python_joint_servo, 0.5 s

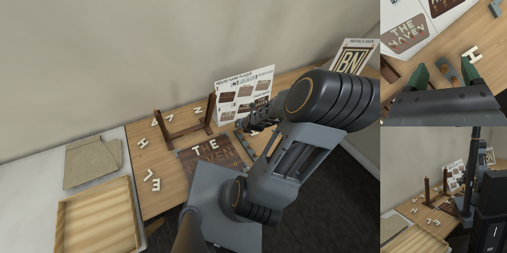R joints 1 23 136 -3 -9 -10, 459 -6 856, 49 0 -87, 18 -98 10, 70. Torso joints 486. Base. Head 17 60. Camera 4 185 1497, 48 14 -87, 28 -96 0
arm.servo_j([0.019, 0.410, 2.381, -0.045, -0.162, -0.177])
arm.gripper.move(0.070)
torso.move(0.486)
base.move(0.000, 0.000, 0.000)
head.move(0.288, 1.048)

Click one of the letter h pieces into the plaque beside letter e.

arm.servo_j([0.213, 0.603, 2.037, 0.003, 0.318, -0.754])
